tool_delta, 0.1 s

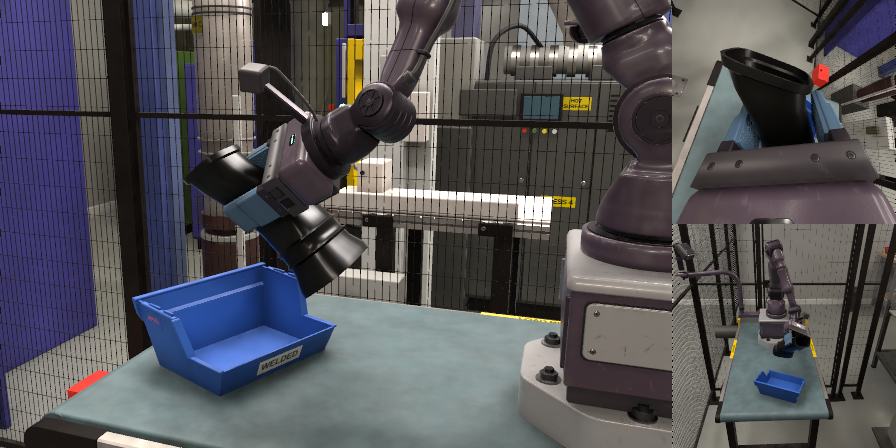R -97 122 693, -80 50 34, 5 -51 86, 62. Camera 1186, 0 22 98, 100 0 0

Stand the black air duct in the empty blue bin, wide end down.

R511516507485510504491
